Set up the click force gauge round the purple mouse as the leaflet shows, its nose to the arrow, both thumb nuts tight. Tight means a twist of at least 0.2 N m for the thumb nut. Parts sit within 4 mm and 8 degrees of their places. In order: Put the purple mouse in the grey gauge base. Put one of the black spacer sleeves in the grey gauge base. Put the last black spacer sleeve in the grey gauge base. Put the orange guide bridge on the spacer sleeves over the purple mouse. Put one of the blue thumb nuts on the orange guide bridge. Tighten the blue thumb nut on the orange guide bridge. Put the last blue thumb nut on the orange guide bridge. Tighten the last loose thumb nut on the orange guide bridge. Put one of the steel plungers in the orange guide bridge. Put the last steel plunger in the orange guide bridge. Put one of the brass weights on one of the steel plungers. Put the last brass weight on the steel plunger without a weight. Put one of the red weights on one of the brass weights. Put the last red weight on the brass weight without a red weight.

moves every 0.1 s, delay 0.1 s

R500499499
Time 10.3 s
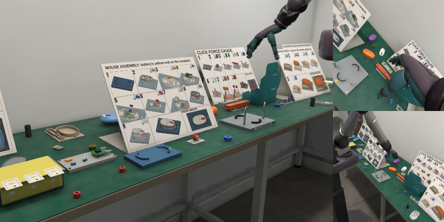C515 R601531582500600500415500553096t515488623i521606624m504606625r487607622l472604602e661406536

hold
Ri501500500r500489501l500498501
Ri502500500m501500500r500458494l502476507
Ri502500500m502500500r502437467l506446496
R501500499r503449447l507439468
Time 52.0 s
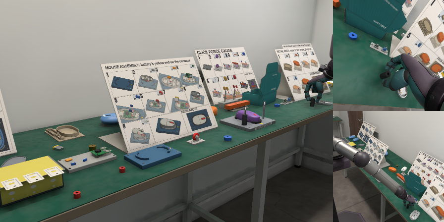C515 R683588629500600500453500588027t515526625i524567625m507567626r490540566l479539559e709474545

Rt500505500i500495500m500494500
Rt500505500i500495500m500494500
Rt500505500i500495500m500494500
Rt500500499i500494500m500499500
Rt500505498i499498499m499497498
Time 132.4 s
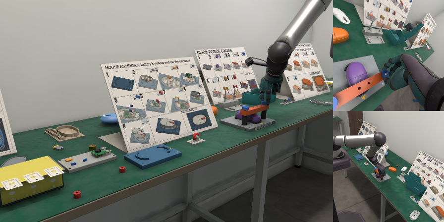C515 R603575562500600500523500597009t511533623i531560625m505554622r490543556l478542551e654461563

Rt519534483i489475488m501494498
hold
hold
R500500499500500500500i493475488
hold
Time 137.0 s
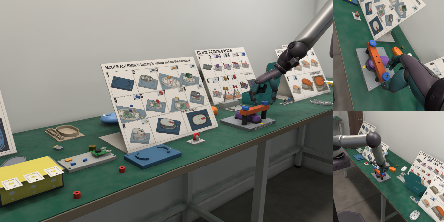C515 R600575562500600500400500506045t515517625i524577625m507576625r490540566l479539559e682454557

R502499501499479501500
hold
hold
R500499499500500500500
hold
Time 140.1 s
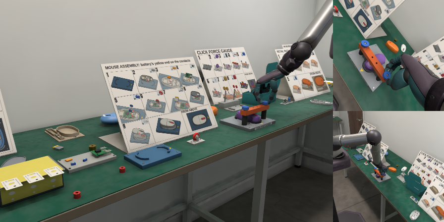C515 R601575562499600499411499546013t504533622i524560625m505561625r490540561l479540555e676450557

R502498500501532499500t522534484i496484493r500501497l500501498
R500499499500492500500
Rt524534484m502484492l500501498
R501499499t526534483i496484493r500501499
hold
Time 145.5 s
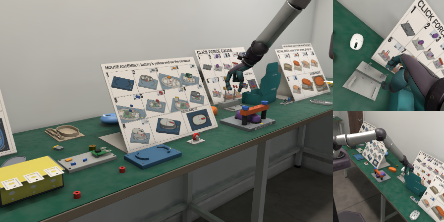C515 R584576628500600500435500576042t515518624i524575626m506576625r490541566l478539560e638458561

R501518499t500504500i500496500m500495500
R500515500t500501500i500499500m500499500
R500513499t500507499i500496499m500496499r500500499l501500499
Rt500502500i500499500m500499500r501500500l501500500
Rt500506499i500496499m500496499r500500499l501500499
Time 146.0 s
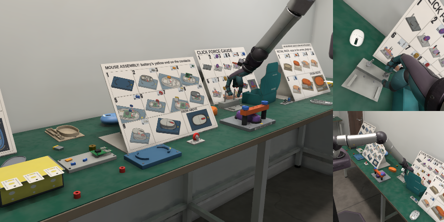C515 R584582629500600500435500576029t515525624i524569625m506569625r490540565l479539559e639464562

Rt500499500i500501500m500500501r500500501l500500501
hold
hold
Rt500503501i500497501m500495500
Rm500494500
Rt500504500i500495500m500494499
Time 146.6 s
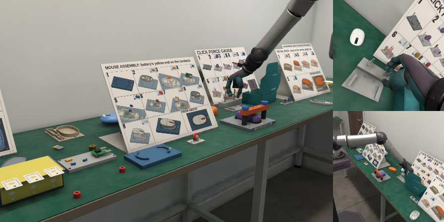C515 R584583629500600500435500576026t515526624i524568626m506566626r490540566l479539560e639465562

Rt500505500i500494500m500494500
Rt500505500i500494500m500495500
Rt500504500i500494500m500495500
Rt500505500i500493500m500500499
Rt500501499i500498499m500498499
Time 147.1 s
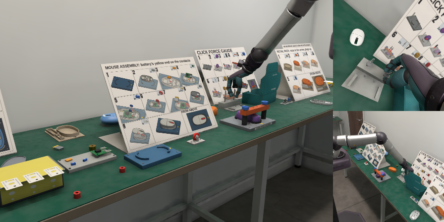C515 R584583629500600500435500576013t515532625i524560626m506560626r490540566l479539560e639465562

Rt500506498i499497498m500496498r500500499l500500499
Rt501508497i499496498m500494498r500500497l501500497
R501499499
R501496499r500500497l501501497
R501493499r500500497l501500497
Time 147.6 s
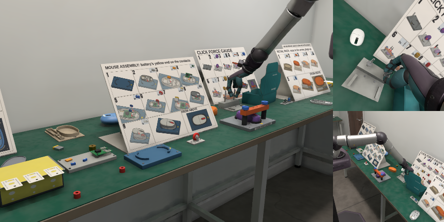C515 R584583629500600500435500576011t515534624i524559626m507560625r490540564l479539557e639465562

R501489499r500500497
R500484499r500500497l500500498
R500480499
R500481499
R500487499r500501498l500501499
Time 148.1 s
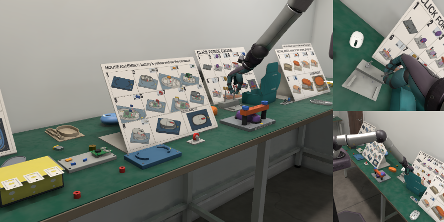C515 R584577629500600501435500576011t515533624i524559626m507559625r490540560l479539554e639461561

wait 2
R501499499r500501499l500501499
hold
R501497499
R501489496
R501479491
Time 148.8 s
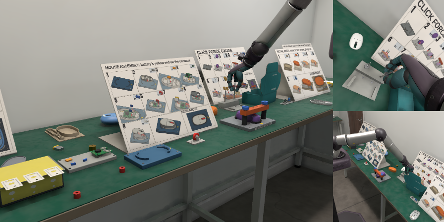C515 R584575629500600500435500576011t515533624i524559626m507559625r490542558l478541552e639458561

R501471473
R501469453
R501473433
R502478422
R502483417t500508498r499501499l500500499
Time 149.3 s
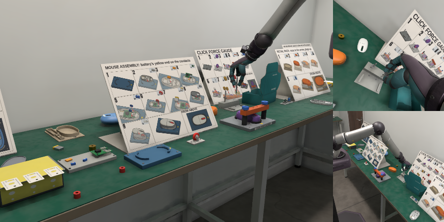C515 R584565616500600501435499576011t515533624i524559626m507559625r490542558l478541552e641444557

R502485415t500509497i499495498m499495498
R502486415t501510497r500501498
R502486415
R503486415m500494498e492474481
R503488416499500500500l500501499e489478482
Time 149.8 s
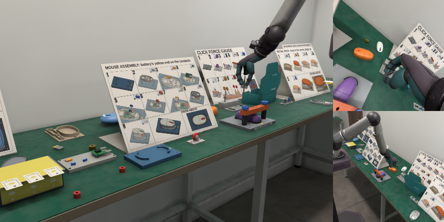C515 R585559582500600501435499576010t515534624i524558625m506559625r490543556l478541551e641428549

R503494424e487488488
R502502436e484499496
R501513457e485512506
R500519475t500508498i499496499m500496498e488520512
R500517489t500507498i499497499l501500501e493518511
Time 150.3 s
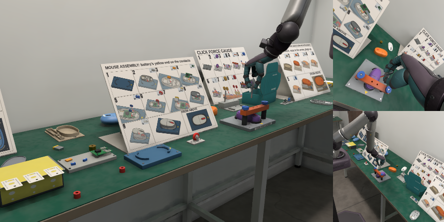C515 R585558553500600501435499576010t516533624i524558625m506559626r490543556l478542551e636424545

Rr500500501l501499501e497510506
hold
hold
hold
R502501499499500499500
R502503499
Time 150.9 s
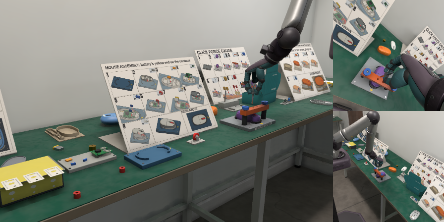C515 R585562550500600500435500576011t515533624i524559625m506559625r490543557l478541551e634429547

R503505498499500499500
R503506497499500499500
R503506497499500498500
R502506497
hold
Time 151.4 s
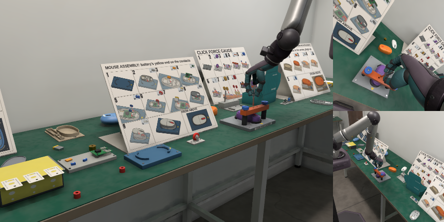C515 R586564550502600499435502576011t515533624i524559625m506559625r490543557l478541551e633430548

hold
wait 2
R501500499
R501502500
R501503500
R501503500
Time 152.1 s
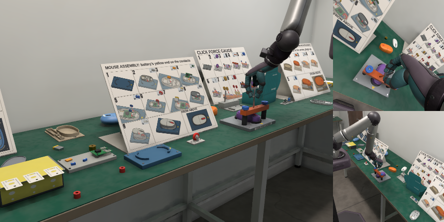C515 R586565549503600498435503576011t515533624i524559625m506559625r490543557l478541551e632431548

R501502499
R501502499
R501502499
R501503500
R500504500
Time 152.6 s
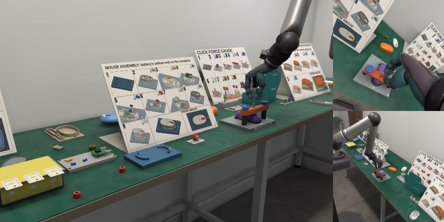C515 R586567549503600498435503576011t515533624i524559625m506559625r490543557l478541551e632432549

R500505500
R500506499
R501506499
R501506499
R501506499
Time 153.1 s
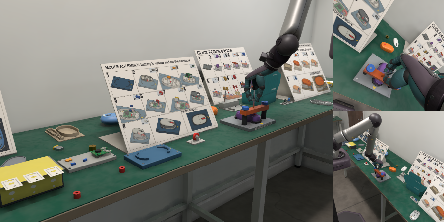C515 R586569549503600498435503576011t515533624i524559625m506559625r490543557l478541551e631435550

R501507500
R501507500
R501507500
R501506499
R501505499
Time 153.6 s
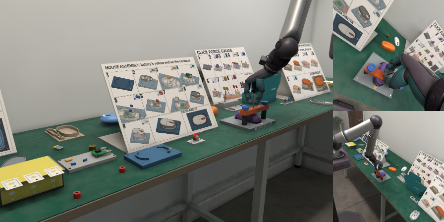C515 R586572549503600498435503576011t515533624i524559625m506559625r490543557l478541551e631438552

hold
R501501500
hold
hold
hold
hold
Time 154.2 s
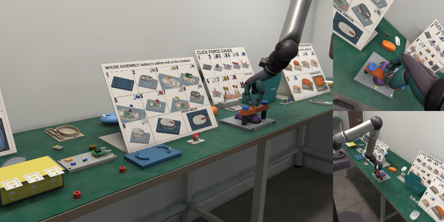C515 R586573549503600498435503576011t515533624i524559625m506559625r490543557l478541551e630439552

R501500500
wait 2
Rt500504499i499498499m500498499
Rt500501500i500500501m500500501
Rt500498500i500502500m500502500
R501500500t500496500i500504500m500504500
Rt500491500i500510499m500511499r500499502l500499502
Rm500509500r500498503l500499504
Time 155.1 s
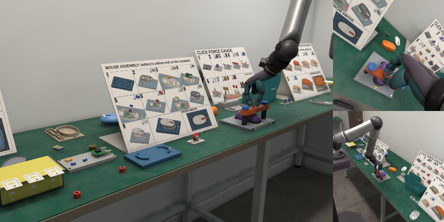C515 R586573549503600498435503576015t515531624i524561625m506561625r490543557l478541551e631439552

Rt500496500i500506500r500497504l500499503
Rr500499506l501499505
R501494499
R501484499l501499504
R501471500r500500502l500500502e508471487
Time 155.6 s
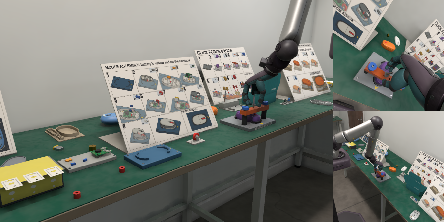C515 R586573549503600498435503576031t515524624i524570625m506569625r490541564l479539558e631438552

R501461500
R499460507r500500501
R496467519
R492479537
R489491555
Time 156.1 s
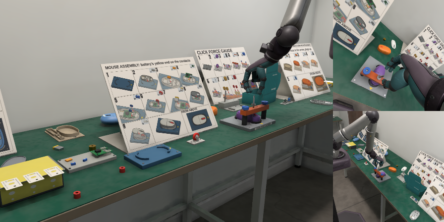C515 R586560551502600498435503576031t515524624i524570625m506569625r490541565l479539560e634425545

R486501567500500501500
R485507575501500501500
R485510578
R485511580501500501500
R484512580
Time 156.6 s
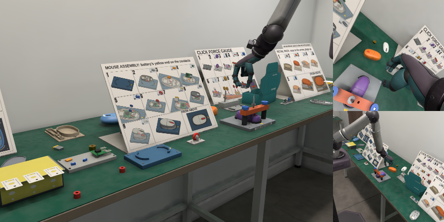C515 R579561581502600498435502576031t515524624i524570625m506569625r490541566l479539560e633430548

R483513580501500501500
R483517574
R484523566502501502500
R489528550
R494530531
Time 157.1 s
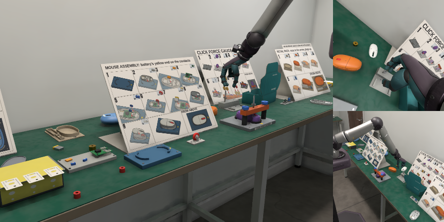C515 R573567610501600499435502576031t515524624i524570625m506569625r490541566l479539560e628443553

R498525515
hold
R500506500
R500501499
hold
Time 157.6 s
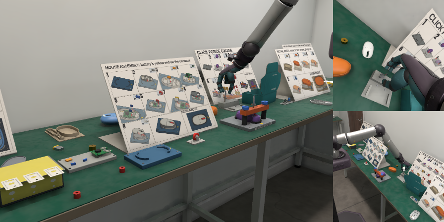C515 R571576618500600500436500576031t515524624i524570625m506569625r490541566l479539560e627455557

hold
R500504499500499500500
R500510499
R500515499
R501517499
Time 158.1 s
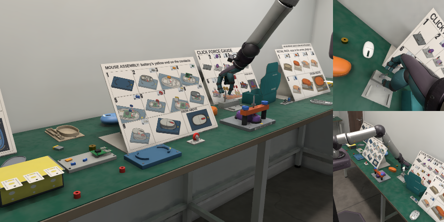C515 R571577618500600500435500576031t515524624i524570625m506569625r490541566l479539560e627456557

R501515499
R501512499
R501507500
hold
hold
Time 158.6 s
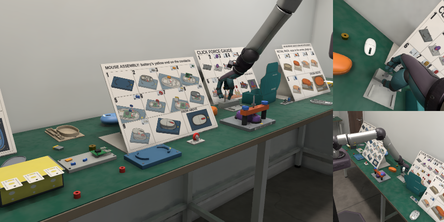C515 R571583618500600500435500576031t515524624i524570625m506569625r490541566l479539560e627461558

hold
R500499499
hold
hold
hold
R500498498
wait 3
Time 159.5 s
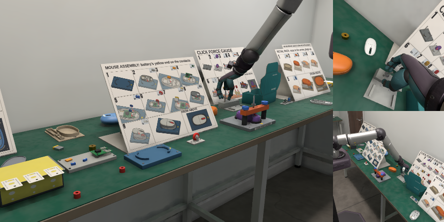C515 R571583618500600500435500576031t515524624i524570625m506569625r490541566l479539560e627461558

hold
Rt500505500i500495500m500495500
hold
Ri500495500m500495500
Rt500504500i500495500m500495500
Rt500504500i500495500m500495500
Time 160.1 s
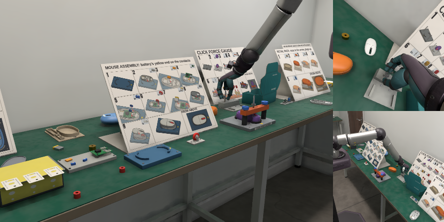C515 R571583618500600500435500576021t515529624i524565625m506564626r490541566l479539560e627461558

Ri500495500m500494500
Rt499504500i500495500m500494500
Rt499499500i500495500m500499500
Ri499494500m500500499
R501497499t500505499i499498499m500496498
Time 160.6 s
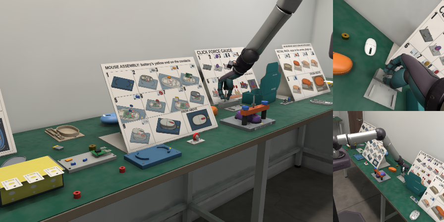C515 R571583618500600500435500576013t515530625i524557626m506559626r490541566l479539560e627461558

R501493499t501510498i499497498m500494498r500500498l500500498
R501489499i499498498r500500497l501500497
R501484500
R501480500r500500497l501501497
R500481500r500500497
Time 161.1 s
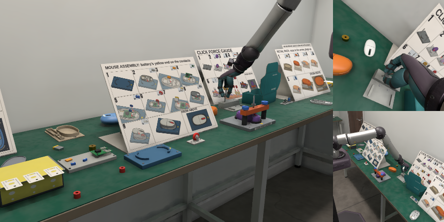C515 R571580618500600500435500576011t515532625i524558625m507558626r491540563l479539557e627459558

R501487499l500500498
Rr499500497l500500498
hold
hold
R501489496r500501499l500501499
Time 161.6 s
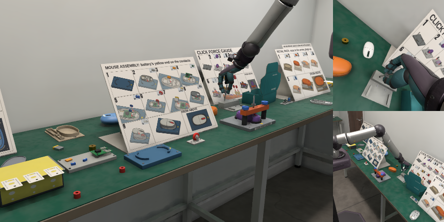C515 R571576618500600500435500576011t515532625i524558625m507558626r490540559l479540554e627455557

R503478490
R508469473
R514467454
R520472436
R523477425r500501499l500500499
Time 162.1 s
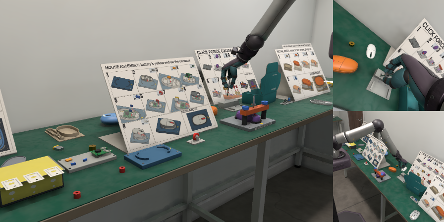C515 R574567609500600500435500576011t515532625i524558625m507558626r490541558l478541553e629445554

R525482419t501510497i499496499m499494498
R525483417t501511497r500501499l500501499
R525484416m500494497r500501499l500501499e517470484
R524485417i499495498e513475485
R523492425t500510497e509485491
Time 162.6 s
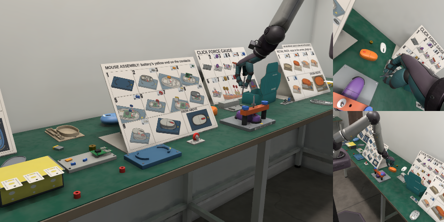C515 R583559576500600501435499576011t516533625i523558625m506558626r490543557l478542551e638428548

R519500437
R514511457
R509518475
R505516488t500507498i500498499m499495498
hold
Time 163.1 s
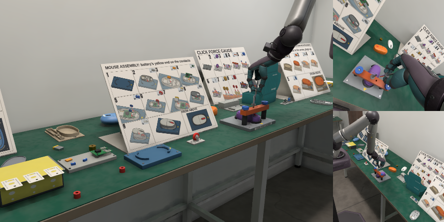C515 R590561555500600500435500576011t515532625i523557625m507558626r490543556l478542551e640427548

R501503498l501499501
Rr500500501
hold
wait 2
R501501498500500499500
R502503498500500497500
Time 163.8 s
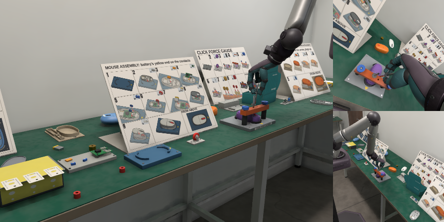C515 R590563555500600500435500576011t515532624i524558625m506558626r490543557l479541552e640429549

R502505497500500496500
R502505497501500495500
R502505496501500495500
R502505496501500495500
R502504497
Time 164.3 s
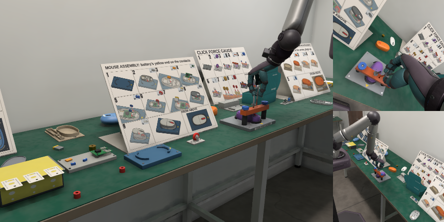C515 R591565554506600500435504576011t515532624i524558625m506558626r490543557l479541552e635429548

R501502498500500498500
hold
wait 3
R502500499
R502501499
R502503499
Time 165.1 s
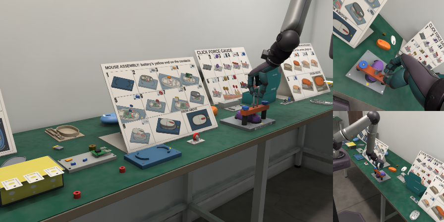C515 R591566553508600501435505576011t515532624i524558625m506558626r490543557l479541552e632429547

R501503500
R501503500
R500503500
R501503499
R501504499
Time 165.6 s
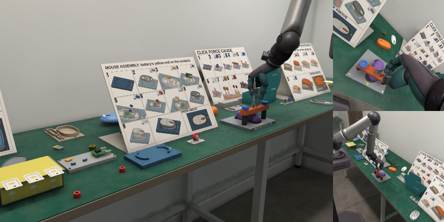C515 R591567553509600500435505576011t515532624i524558625m506558626r490543557l479541552e632431548

R501504499
R501506500
R501506500
R501507499
R501506499
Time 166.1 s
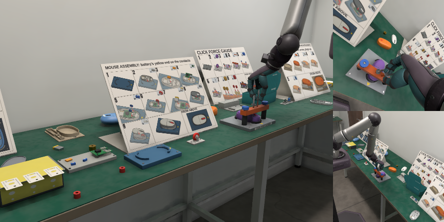C515 R591569553508600501435505576011t515532624i524558625m506558626r490543557l479541552e631433549

R500507499
R500507500
R500507500
R501506500
R501505499
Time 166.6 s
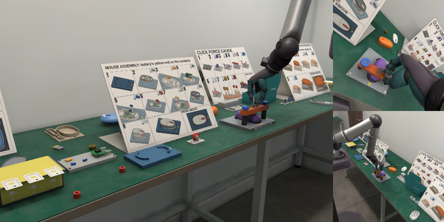C515 R591573553509600500435505576011t515532624i524558625m506558626r490543557l479541552e630436551

R501503499
hold
hold
Rt499506499m500497499
Rt500502500i500499500m500499500
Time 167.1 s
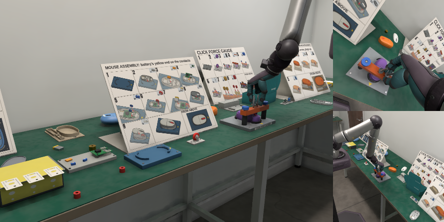C515 R591574553508600501435505576011t515532624i524558625m506558626r490543557l479541552e630438552

Rt500499500i500501500m500501500
Rt500497500i500504500m500503500
Rt500495500i500506500m500505500
Rt500491499i500510500m500511499r500500502l500499503
Rt500495499m500509499r500497504l500499504
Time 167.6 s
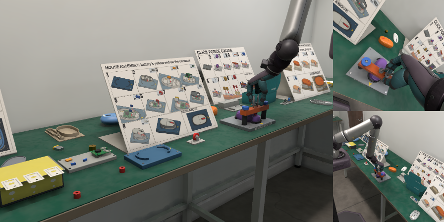C515 R591574553509600500435505576020t515528625i524562625m506562626r490543557l479541552e630438552

Rt500498500m500505500r500497504l500499503
R501498500r500499502
R501489500r500500502l500500502
R501478500r500500502e506478490
R500465500e508465482
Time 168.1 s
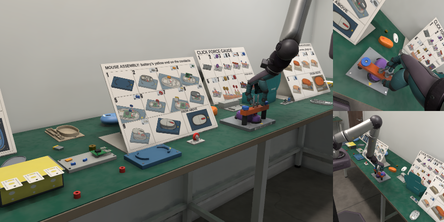C515 R591573553509600500435505576030t515524625i524569625m506569626r490540562l478540556e630437551

R499460501i500500501r500500502l500500502e508459476
R490465507r500500502e500465475
R478477515r500500502l501500501
R462494527l501499501
R450508536500499500500
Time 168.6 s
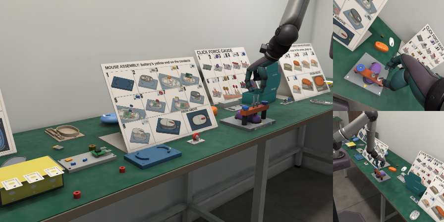C515 R588560555508600501435505576030t515524625i524569626m506569626r490540565l478540559e631424543

R441519541500493501500
R437523544500487502500
R437525544500480503500
R437525545500477503500
R436524545500475504500
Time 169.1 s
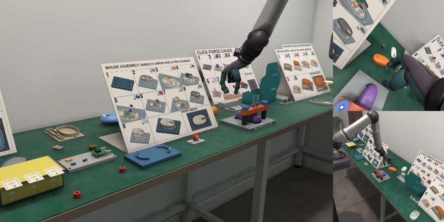C515 R565567572507600501427505568030t515524625i524569626m506569626r490540566l479539560e618433544

R435522545499474504500
R435518544499474504500
R436515543499475504500e483569510
R443516537499478504500e480573504
R454520529499481503500e480575498
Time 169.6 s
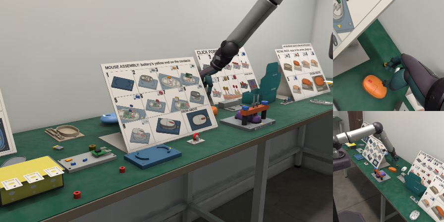C515 R537576590503600500407502537030t515524625i524569626m506569626r490540566l479539560e612457551

R471525519500487502500
R485527510
R495521504
hold
hold
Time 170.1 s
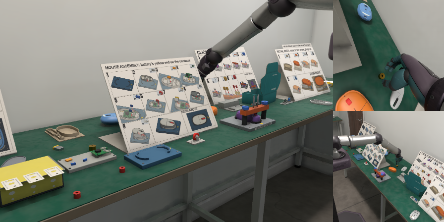C515 R524585598501600500402501520030t515524625i524569626m506569626r490540566l479539560e606481549

hold
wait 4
R502499500
hold
hold
hold
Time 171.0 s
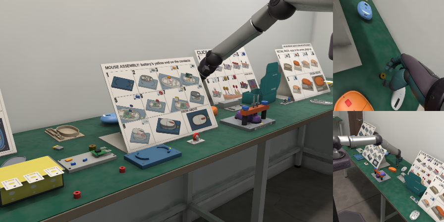C515 R524586598500600500402500520030t515524625i524569626m506569626r490540566l479539560e606482549

R501503499t500497500i500503500m500503500
R501508499
R501513498
R502516498
R501514499
R501511499
